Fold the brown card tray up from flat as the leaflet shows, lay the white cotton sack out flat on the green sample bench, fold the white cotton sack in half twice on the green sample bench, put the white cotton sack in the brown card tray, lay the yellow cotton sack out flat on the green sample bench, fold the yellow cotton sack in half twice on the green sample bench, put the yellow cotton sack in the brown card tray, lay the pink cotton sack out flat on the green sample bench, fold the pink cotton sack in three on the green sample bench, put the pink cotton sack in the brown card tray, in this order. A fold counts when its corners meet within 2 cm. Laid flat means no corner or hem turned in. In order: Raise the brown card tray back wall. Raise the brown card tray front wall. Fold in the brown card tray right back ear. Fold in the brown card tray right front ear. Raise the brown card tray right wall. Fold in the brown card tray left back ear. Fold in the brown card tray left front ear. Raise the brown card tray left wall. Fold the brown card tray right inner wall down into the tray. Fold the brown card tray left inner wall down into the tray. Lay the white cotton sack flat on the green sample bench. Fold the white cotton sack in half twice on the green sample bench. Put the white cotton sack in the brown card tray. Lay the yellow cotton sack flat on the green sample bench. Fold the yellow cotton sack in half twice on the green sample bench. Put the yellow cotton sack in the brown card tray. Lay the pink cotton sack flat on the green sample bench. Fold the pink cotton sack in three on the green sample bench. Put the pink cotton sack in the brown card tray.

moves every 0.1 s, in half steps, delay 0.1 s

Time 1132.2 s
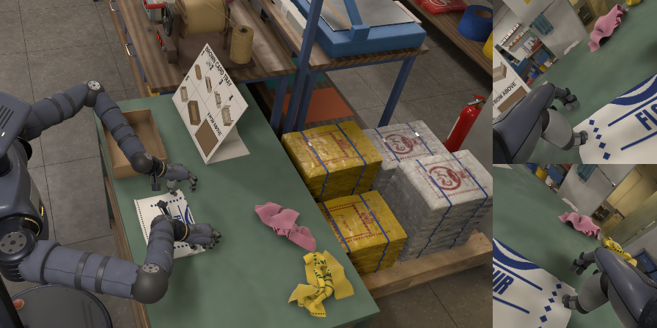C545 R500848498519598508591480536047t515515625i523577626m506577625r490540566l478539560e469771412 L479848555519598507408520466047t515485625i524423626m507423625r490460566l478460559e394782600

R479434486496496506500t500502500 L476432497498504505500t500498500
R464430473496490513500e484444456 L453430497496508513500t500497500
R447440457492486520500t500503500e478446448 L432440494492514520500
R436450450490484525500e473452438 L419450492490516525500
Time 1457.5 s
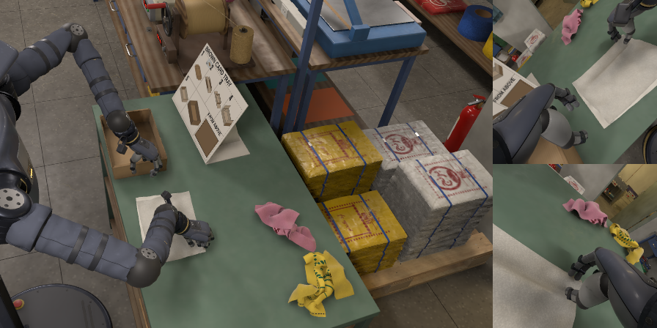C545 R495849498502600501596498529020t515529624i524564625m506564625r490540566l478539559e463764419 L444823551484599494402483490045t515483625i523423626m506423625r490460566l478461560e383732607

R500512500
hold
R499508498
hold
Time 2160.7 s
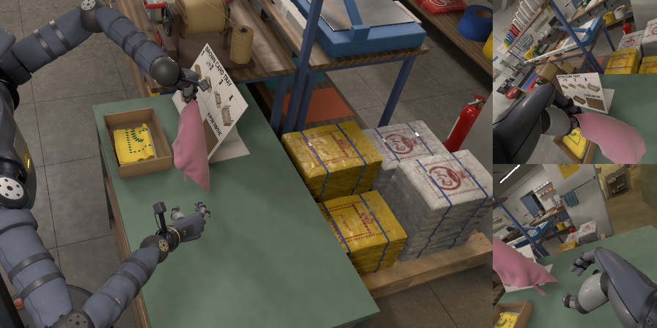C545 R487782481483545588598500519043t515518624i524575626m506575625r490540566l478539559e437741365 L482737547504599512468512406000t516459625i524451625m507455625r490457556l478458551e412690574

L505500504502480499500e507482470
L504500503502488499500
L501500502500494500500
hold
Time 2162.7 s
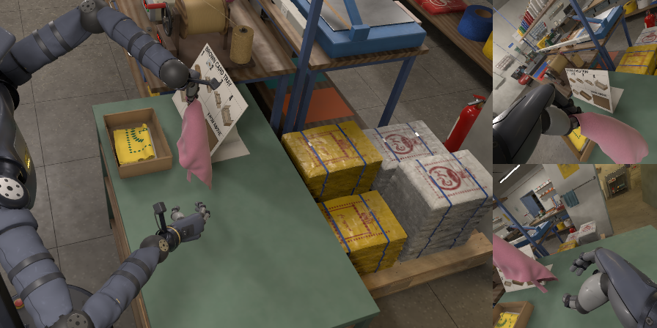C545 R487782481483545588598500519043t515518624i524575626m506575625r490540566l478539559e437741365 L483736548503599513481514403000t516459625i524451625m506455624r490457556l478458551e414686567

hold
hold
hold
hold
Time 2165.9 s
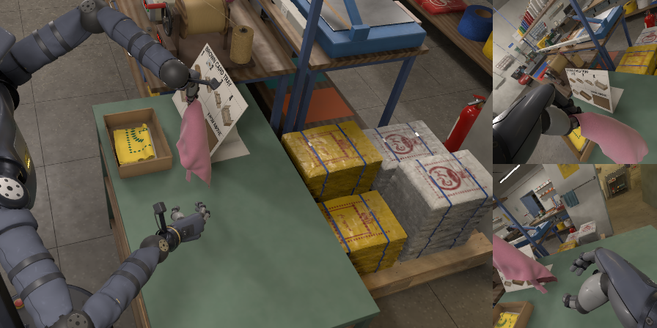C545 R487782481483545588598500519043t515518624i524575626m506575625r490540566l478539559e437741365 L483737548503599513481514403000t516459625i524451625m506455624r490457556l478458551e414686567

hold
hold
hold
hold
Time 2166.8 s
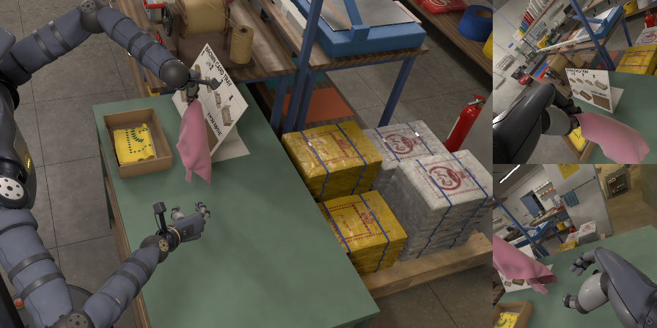C545 R487782481483545588598500519043t515518624i524575626m506575625r490540566l478539559e437741365 L483737548503599513480513403000t516459625i524451625m506455624r490457556l478458551e414686567

L480504510497548517500e466488544
L473504514497562521500e459494557
L471506515497570521500e453500562
L472508512498570523500
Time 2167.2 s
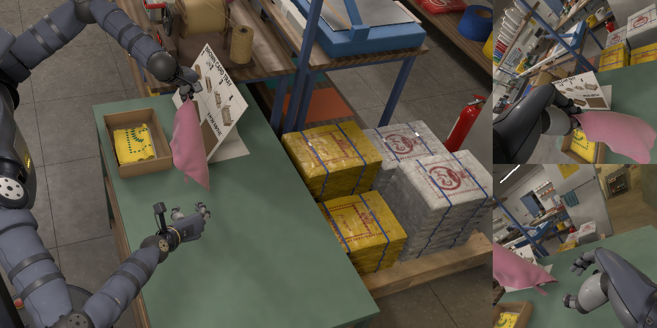C545 R487782481483545588598500519043t515518624i524575626m506575625r490540566l478539559e437741365 L478738550494599513443507418000t516459625i524451625m507455624r490457556l478458551e408685576

L475506508501568524500
L478504505506568526500
L478504500513568525500
L479502497520566526500e482496514
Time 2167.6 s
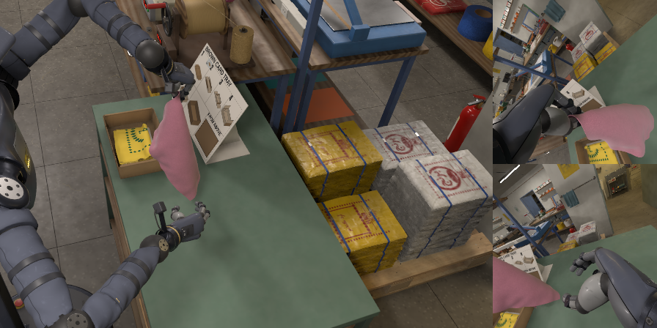C545 R487782481483545588598500519043t515518624i524575626m506575625r490540566l478539559e437741365 L473739552485597519413496452000t516459625i524451625m507455624r490457556l478458551e399686587

L479502497522564525500e488492506
L478502496523564524500e488496508
L478502496523566524500e488498508
L479502497523566527500
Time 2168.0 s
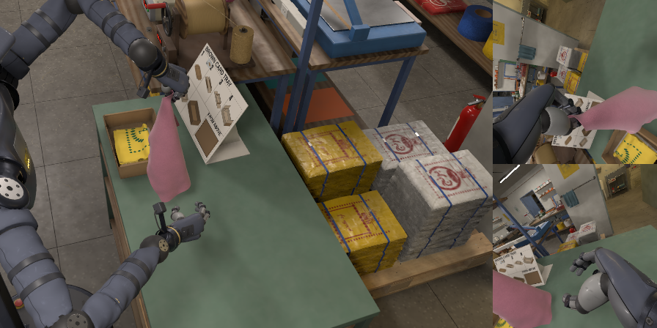C545 R487782481483545588598500519043t515518624i524575626m506575625r490540566l478539559e437741365 L468739552484587546402481503000t516459625i524451625m507455624r490457556l478458551e396686589

L477502498523566527500
L477502498522562525500
L479502499519552520500
L485502501512538514500
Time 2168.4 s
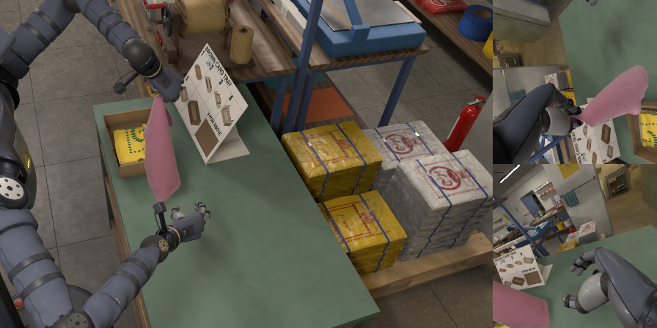C545 R487782481483545588598500519043t515518624i524575626m506575625r490540566l478539559e437741365 L463739553495576565418460541000t516459625i524451625m507455624r490457556l478458551e394686591

L493500499506520508500
hold
L500500500
hold
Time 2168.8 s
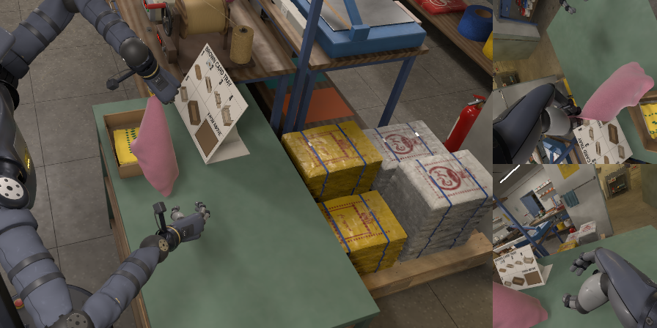C545 R487782481483545588598500519043t515518624i524575626m506575625r490540566l478539559e437741365 L462739553501573569426454550000t516459625i524451625m507455624r490457556l478458551e393687592

hold
hold
hold
hold
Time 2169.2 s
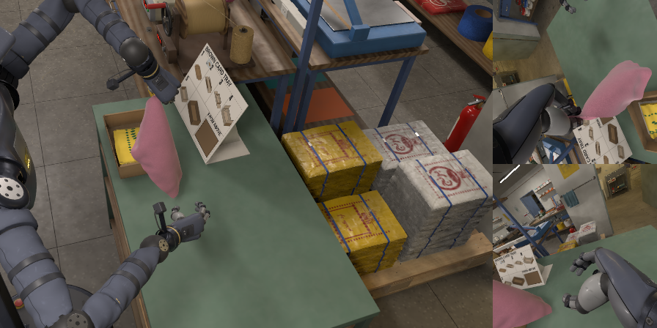C545 R487782481483545588598500519043t515518624i524575626m506575625r490540566l478539559e437741365 L462739553500573569426454549000t516459625i524451625m507455624r490457556l478458551e393687592

hold
hold
hold
hold
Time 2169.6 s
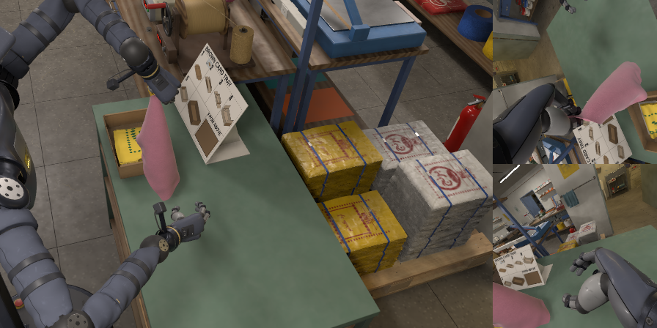C545 R487782481483545588598500519043t515518624i524575626m506575625r490540566l478539559e437741365 L462739553500573569426454549000t516459625i524451625m507455624r490457556l478458551e393687592

hold
hold
hold
hold
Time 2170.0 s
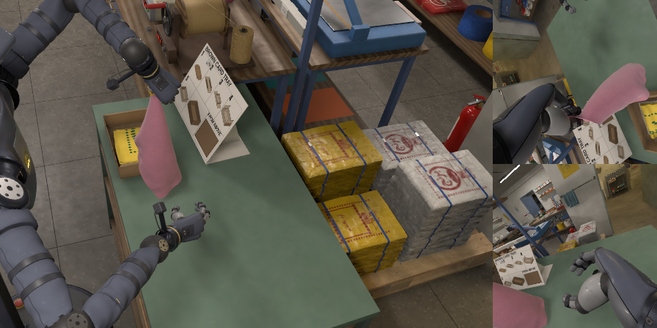C545 R487782481483545588598500519043t515518624i524575626m506575625r490540566l478539559e437741365 L462739553500573569426454549000t516459625i524451625m507455624r490457556l478458551e393687592

hold
hold
hold
hold
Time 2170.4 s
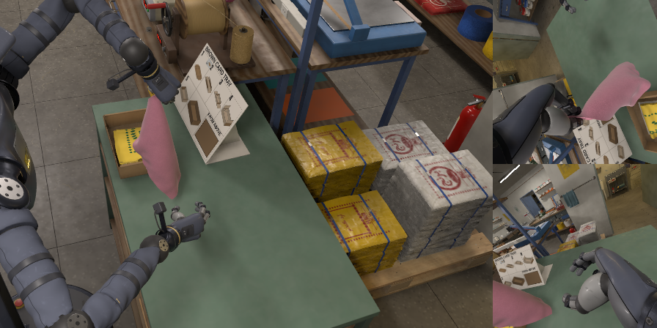C545 R487782481483545588598500519043t515518624i524575626m506575625r490540566l478539559e437741365 L462739553500573569426454549000t516459625i524451625m507455624r490457556l478458551e393687592

hold
hold
hold
hold
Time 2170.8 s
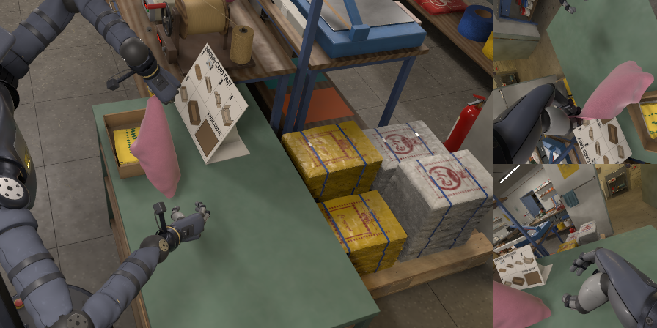C545 R487782481483545588598500519043t515518624i524575626m506575625r490540566l478539559e437741365 L462739553500573569426454549000t516459625i524451625m507455624r490457556l478458551e393687592

hold
hold
hold
hold
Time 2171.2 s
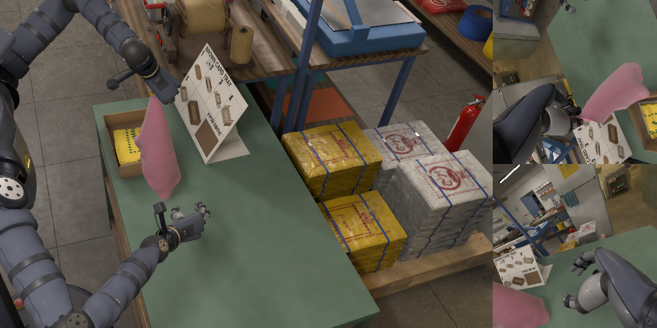C545 R487782481483545588598500519043t515518624i524575626m506575625r490540566l478539559e437741365 L462739553500573569426454549000t516459625i524451625m507455624r490457556l478458551e393687592

hold
hold
hold
hold
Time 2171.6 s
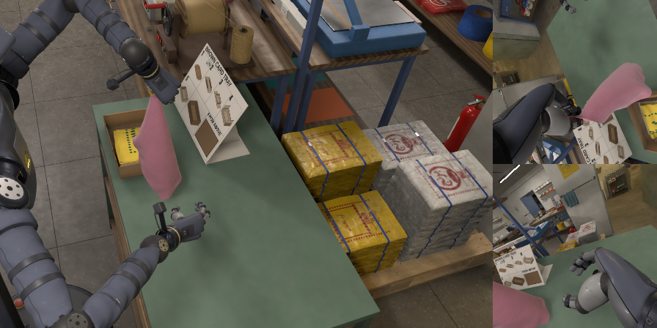C545 R487782481483545588598500519043t515518624i524575626m506575625r490540566l478539559e437741365 L462739553500573569426454549000t516459625i524451625m507455624r490457556l478458551e393687592

hold
hold
hold
hold
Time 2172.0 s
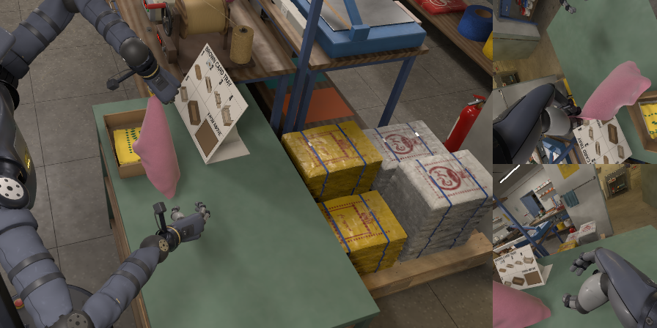C545 R487782481483545588598500519043t515518624i524575626m506575625r490540566l478539559e437741365 L462739553500573569426454549000t516459625i524451625m507455624r490457556l478458551e393687592

hold
hold
hold
hold
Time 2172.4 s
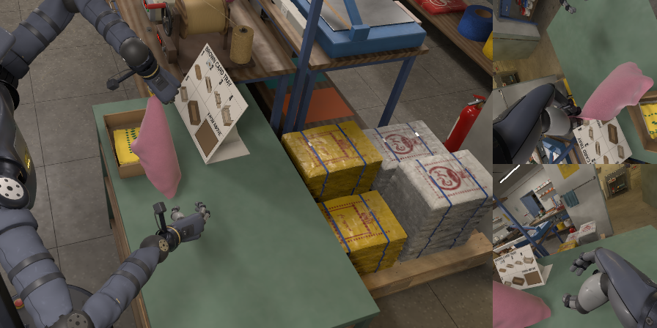C545 R487782481483545588598500519043t515518624i524575626m506575625r490540566l478539559e437741365 L462739553500573569426454549000t516459625i524451625m507455624r490457556l478458551e393687592

hold
hold
hold
hold
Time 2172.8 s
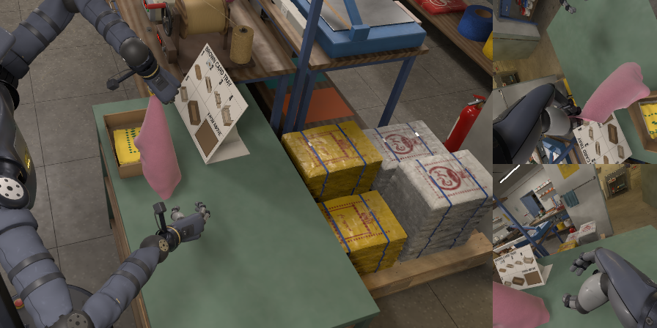C545 R487782481483545588598500519043t515518624i524575626m506575625r490540566l478539559e437741365 L462739553500573569426454549000t516459625i524451625m507455624r490457556l478458551e393687592

hold
hold
hold
hold
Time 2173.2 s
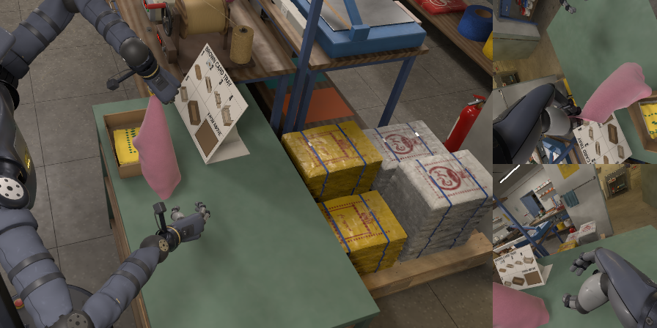C545 R487782481483545588598500519043t515518624i524575626m506575625r490540566l478539559e437741365 L462739553500573569426454549000t516459625i524451625m507455624r490457556l478458551e393687592

hold
hold
hold
hold
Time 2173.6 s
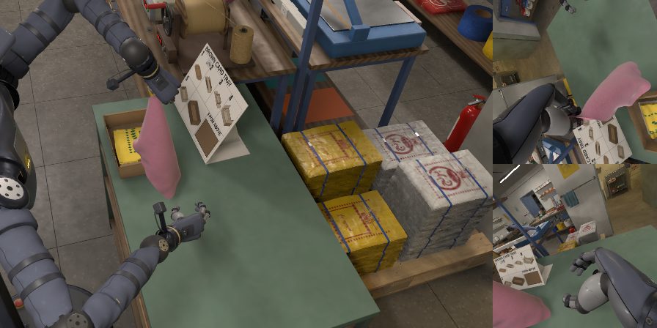C545 R487782481483545588598500519043t515518624i524575626m506575625r490540566l478539559e437741365 L462739553500573569426454549000t516459625i524451625m507455624r490457556l478458551e393687592

hold
hold
hold
hold
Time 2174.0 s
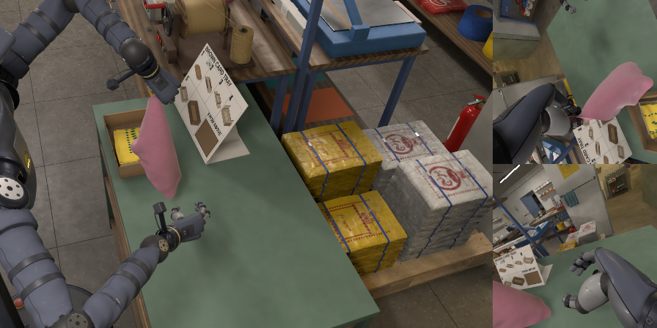C545 R487782481483545588598500519043t515518624i524575626m506575625r490540566l478539559e437741365 L462739553500573569426454549000t516459625i524451625m507455624r490457556l478458551e393687592

hold
hold
hold
hold
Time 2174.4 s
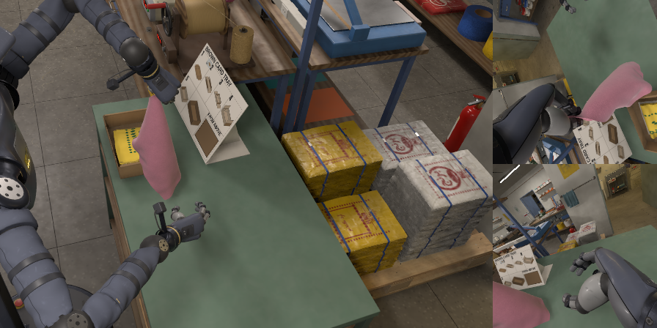C545 R487782481483545588598500519043t515518624i524575626m506575625r490540566l478539559e437741365 L462739553500573569426454549000t516459625i524451625m507455624r490457556l478458551e393687592

hold
hold
hold
hold
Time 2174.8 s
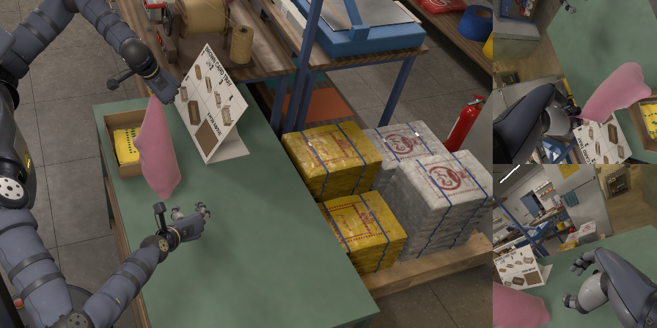C545 R487782481483545588598500519043t515518624i524575626m506575625r490540566l478539559e437741365 L462739553500573569426454549000t516459625i524451625m507455624r490457556l478458551e393687592

hold
hold
hold
hold
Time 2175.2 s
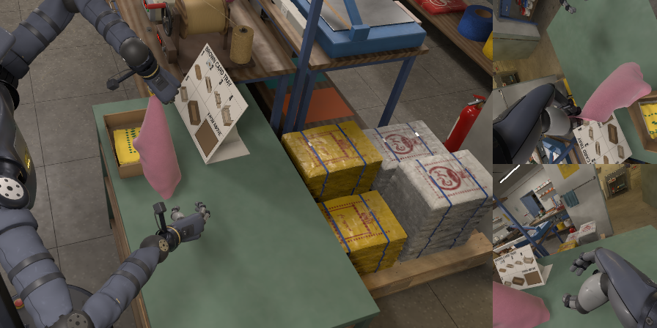C545 R487782481483545588598500519043t515518624i524575626m506575625r490540566l478539559e437741365 L462739553500573569426454549000t516459625i524451625m507455624r490457556l478458551e393687592

hold
hold
hold
hold
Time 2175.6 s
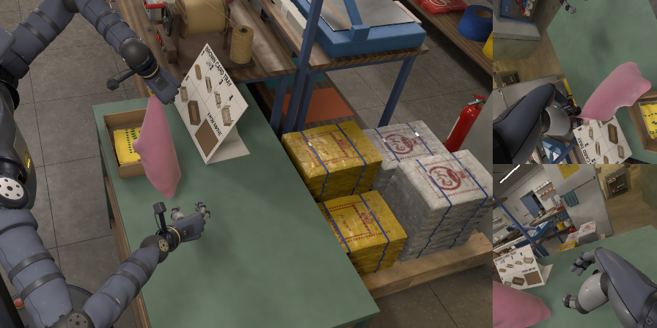C545 R487782481483545588598500519043t515518624i524575626m506575625r490540566l478539559e437741365 L462739553500573569426454549000t516459625i524451625m507455624r490457556l478458551e393687592

hold
hold
L498500496507506505500
L497500495514512513500e513486482
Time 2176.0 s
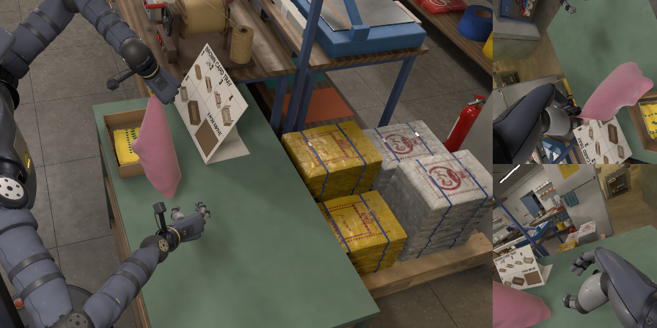C545 R487782481483545588598500519043t515518624i524575626m506575625r490540566l478539559e437741365 L462739553500572569427453549000t516459625i524451625m507455624r490457556l478458551e393687592

L495502491521520519500
L493502490527526522500
L492504488531526525500
L492504488531526525500
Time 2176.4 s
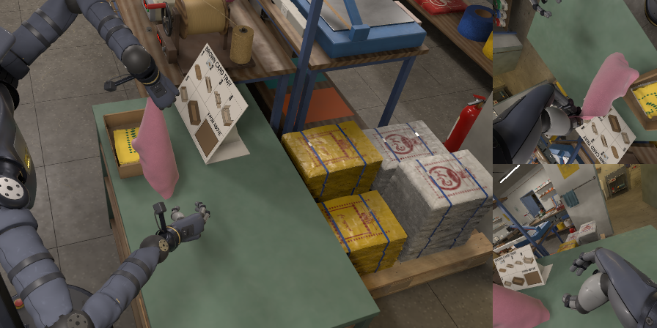C545 R487782481483545588598500519043t515518624i524575626m506575625r490540566l478539559e437741365 L461739552503560580443435550000t516459625i524451625m507455624r490457556l478458551e397684587

L491504491529526526500
L491502491529526526500
L491502491529528526500e521486462
L491504491529526526500
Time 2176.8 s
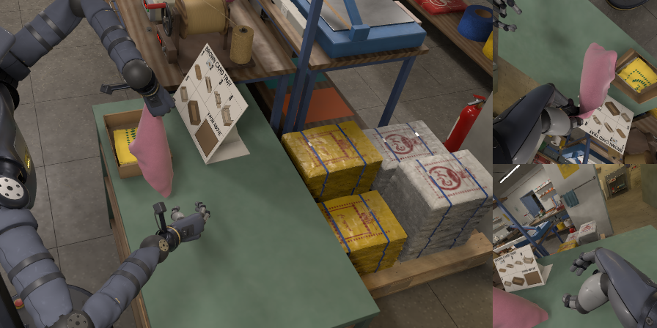C545 R487782481483545588598500519043t515518624i524575626m506575625r490540566l478539559e437741365 L459740550510541590466416542000t516458625i524451625m507455624r490457556l478458551e403682580

L492502493524520521500
L493502495516516514500
L496502497508508507500
hold
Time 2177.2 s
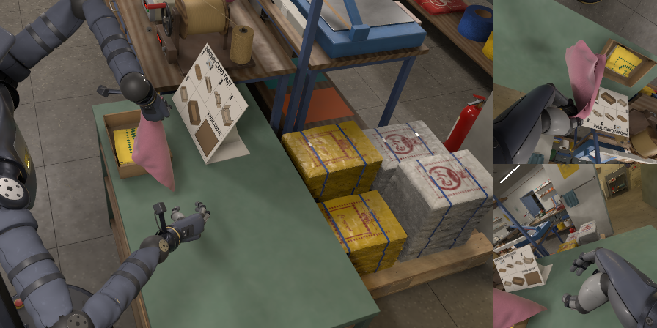C545 R487782481483545588598500519043t515518624i524575626m506575625r490540566l478539559e437741365 L458740549519529594484406532000t516458625i524451625m507455624r490457556l478458551e406680573

hold
L498500501500500500500
hold
hold
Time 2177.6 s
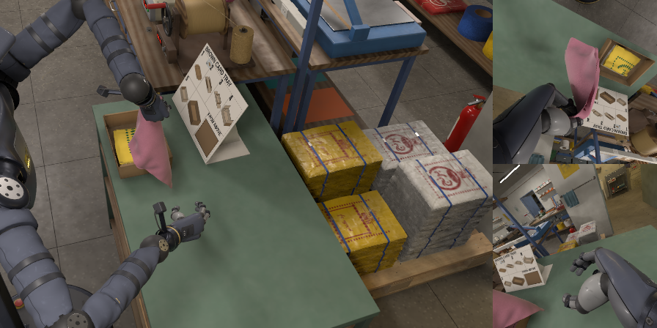C545 R487782481483545588598500519043t515518624i524575626m506575625r490540566l478539559e437741365 L458740549519528594484406531000t516458625i524451625m507455624r490457556l478458551e407680573

hold
hold
hold
hold
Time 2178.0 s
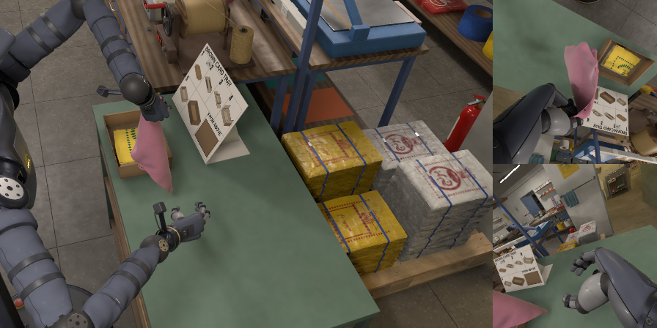C545 R487782481483545588598500519043t515518624i524575626m506575625r490540566l478539559e437741365 L458740549519528594484406531000t516458625i524451625m507455624r490457556l478458551e407680573

hold
hold
hold
hold
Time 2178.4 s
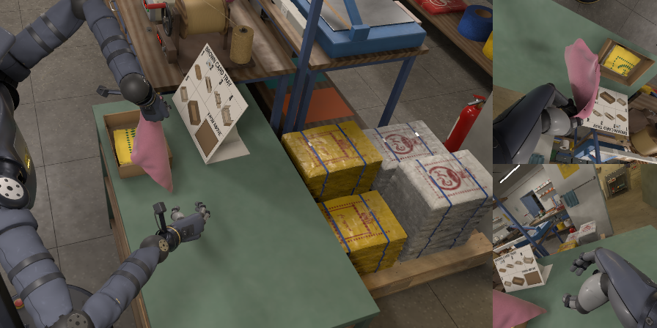C545 R487782481483545588598500519043t515518624i524575626m506575625r490540566l478539559e437741365 L458740549519528594484406531000t516458625i524451625m507455624r490457556l478458551e407680573

hold
hold
hold
hold
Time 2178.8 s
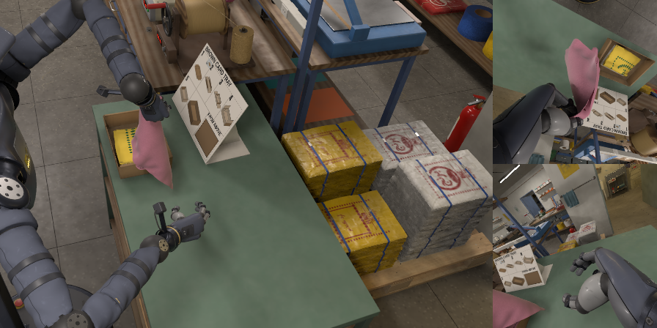C545 R487782481483545588598500519043t515518624i524575626m506575625r490540566l478539559e437741365 L458740549519528594484406531000t516458625i524451625m507455624r490457556l478458551e407680573

hold
hold
hold
hold
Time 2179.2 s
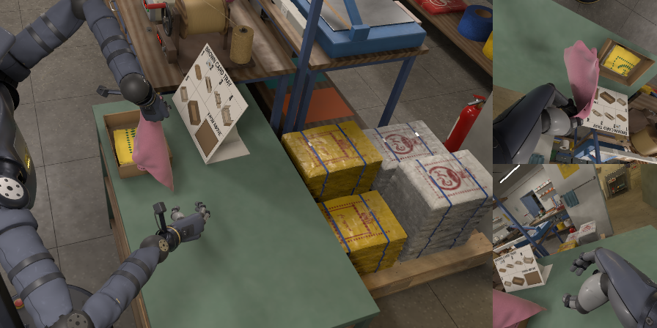C545 R487782481483545588598500519043t515518624i524575626m506575625r490540566l478539559e437741365 L458740549519528594484406531000t516458625i524451625m507455624r490457556l478458551e407680573

hold
hold
hold
hold
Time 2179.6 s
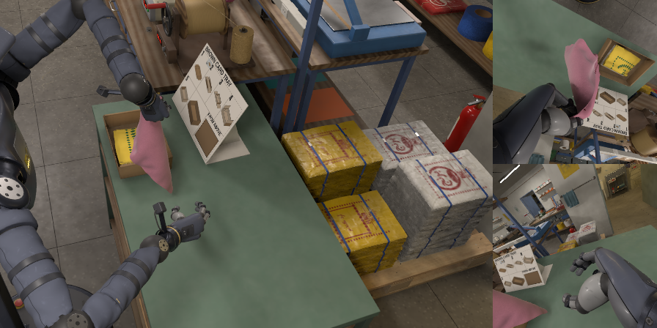C545 R487782481483545588598500519043t515518624i524575626m506575625r490540566l478539559e437741365 L458740549519528594484406531000t516458625i524451625m507455624r490457556l478458551e407680573

hold
hold
hold
hold
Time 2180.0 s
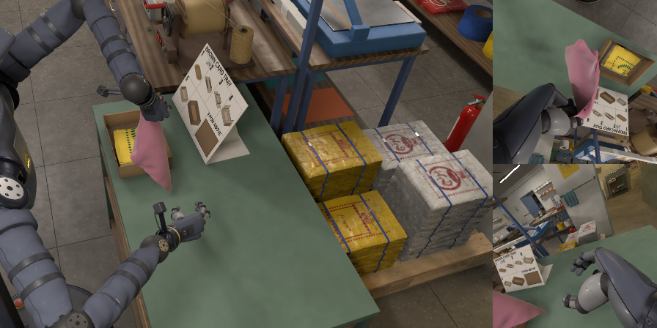C545 R487782481483545588598500519043t515518624i524575626m506575625r490540566l478539559e437741365 L458740549519528594484406531000t516458625i524451625m507455624r490457556l478458551e407680573

hold
hold
hold
hold
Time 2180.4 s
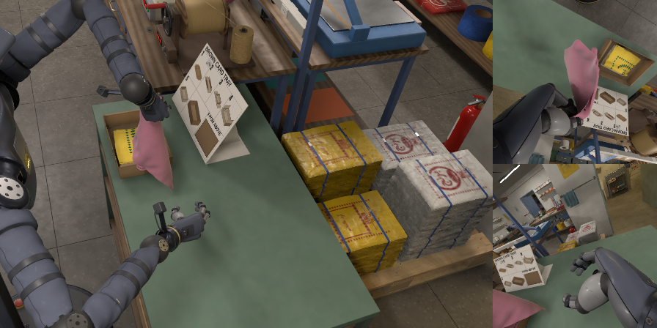C545 R487782481483545588598500519043t515518624i524575626m506575625r490540566l478539559e437741365 L458740549519528594484406531000t516458625i524451625m507455624r490457556l478458551e407680573

hold
hold
hold
hold
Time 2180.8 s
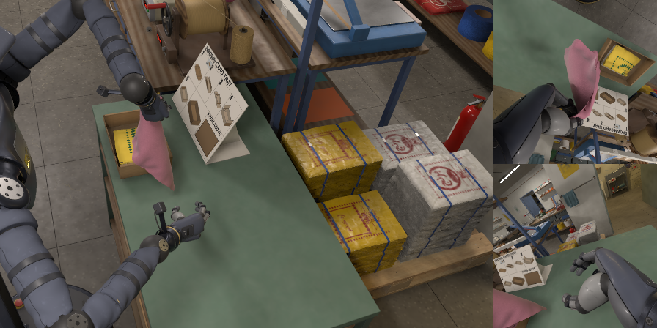C545 R487782481483545588598500519043t515518624i524575626m506575625r490540566l478539559e437741365 L458740549519528594484406531000t516458625i524451625m507455624r490457556l478458551e407680573

hold
hold
hold
L502498499497496499500
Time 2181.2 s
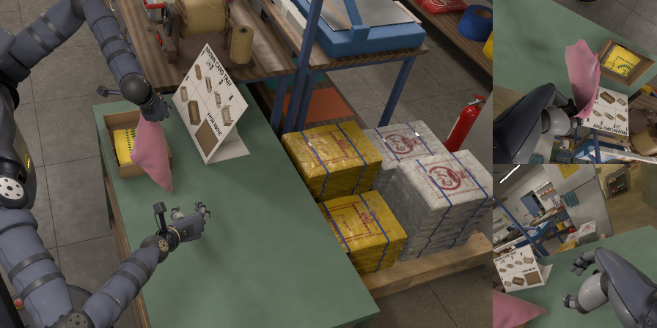C545 R487782481483545588598500519043t515518624i524575626m506575625r490540566l478539559e437741365 L458740549519528594484406531000t516458625i524451625m507455624r490457556l478458551e407680573

L504498498496490497500
L508500498493480495500
L513500498489472492500
L516498496486466489500
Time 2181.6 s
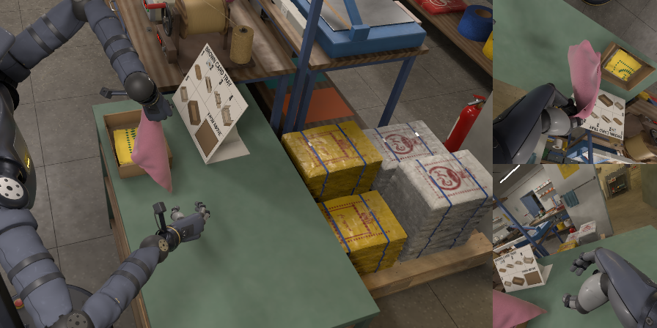C545 R487782481483545588598500519043t515518624i524575626m506575625r490540566l478539559e437741365 L459740549509532594478408533000t516458625i524451625m507455624r490457556l478458551e408681572

L516496496483462489500
L516496496483458489500e507504492
L517496498485458488500e507504492
L517496498485458488500e507508496
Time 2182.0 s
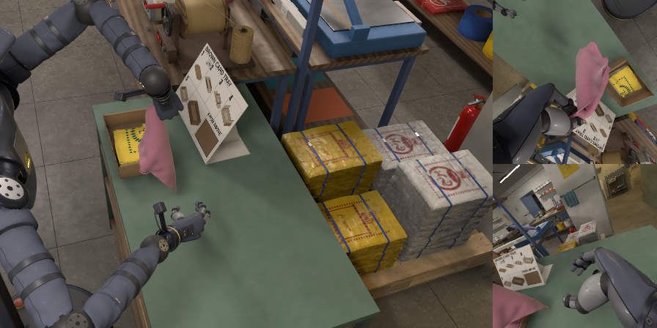C545 R487782481483545588598500519043t515518624i524575626m506575625r490540566l478539559e437741365 L462739547485543589460415535000t517458625i524451625m507455625r490457556l478458551e410683571

L514498497482458487500e504508500
L515498499484458486500e503506501
L515496499484458486500e502506504
L513496500486458485500e500504504
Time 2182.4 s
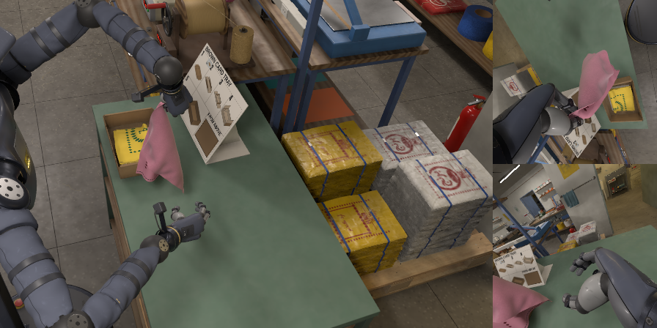C545 R487782481483545588598500519043t515518624i524575626m506575625r490540566l478539559e437741365 L465739546463556574442424529000t517458625i524451625m507455625r490457556l478458551e411684571

L512498501489458483500e498502505
L512498501491458482500e496500506
L511496499490460480500e495498507
L512498501490460480500e492498511
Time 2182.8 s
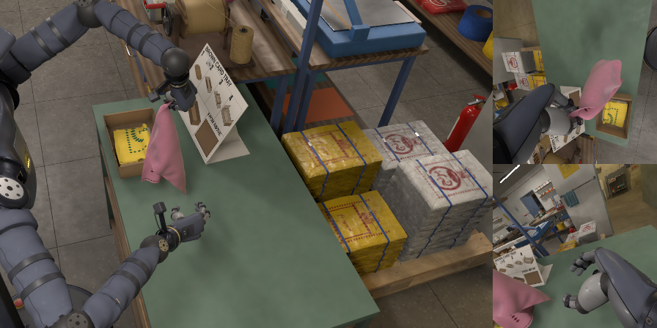C545 R487782481483545588598500519043t515518624i524575626m506575625r490540566l478539559e437741365 L467739545451568555426435514000t517458625i524451625m506455624r490457556l478458551e411685572

L510498502490458480500
L510498502490458480500
L509498500491458482500
L509496500491458482500
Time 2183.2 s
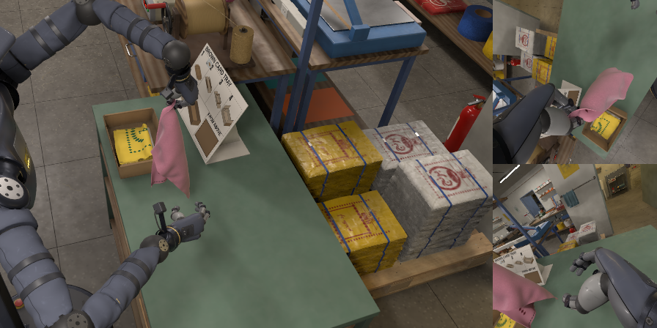C545 R487782481483545588598500519043t515518624i524575626m506575625r490540566l478539559e437741365 L469739545448579533416447493000t517458625i524450626m506456624r490457556l478458551e409685574

L509496500490458480500
L507498501493462481500e487492509
L505498502493468486500
L503498501495478491500
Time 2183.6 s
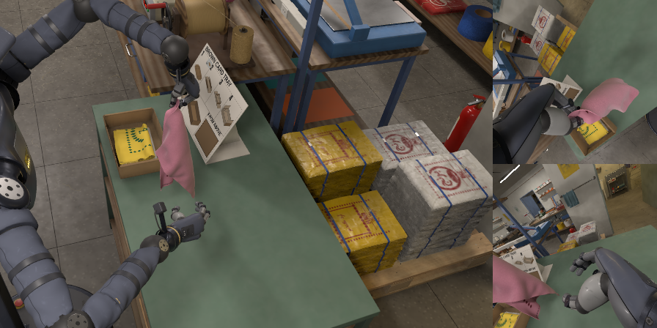C545 R487782481483545588598500519043t515518624i524575626m506575625r490540566l478539559e437741365 L471739544452587512415457471000t517458625i525450626m506456624r490457556l478458551e407684576

L502498499497486495500
L502500499498494496500
L500500500499498498500
hold
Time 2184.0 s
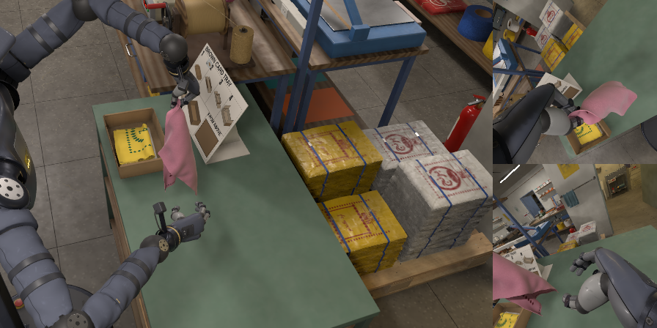C545 R487782481483545588598500519043t515518624i524575626m506575625r490540566l478539559e437741365 L472739544455589506416460464000t517458625i525450626m506456624r490457556l478458551e406684577

hold
hold
hold
hold
